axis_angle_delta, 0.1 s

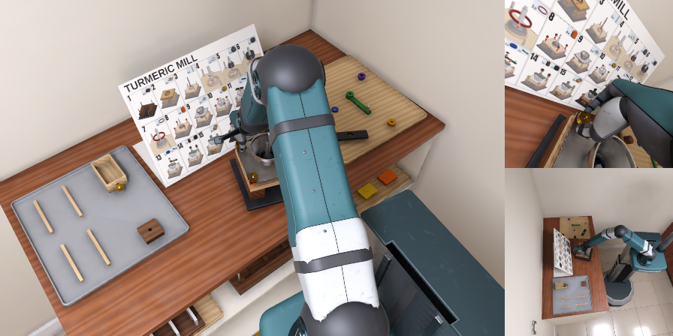R -95 -605 103, -1 0 -100, -26 -96 0, 12, tips 15 27 124, 15 65 126, 7 43 70. Base. Camera 261 133 1029, -29 -55 -78, -88 48 -1

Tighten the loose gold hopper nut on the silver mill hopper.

position: 0.0 0.0 0.0; rotation: 0.00 -0.97 0.25 0.1; gripper: 1.6; thumb: -0.6 -0.2 0.0; index: 0.6 0.1 0.0; middle: 0.0 0.0 0.0
base: 0.0 0.0 0.0
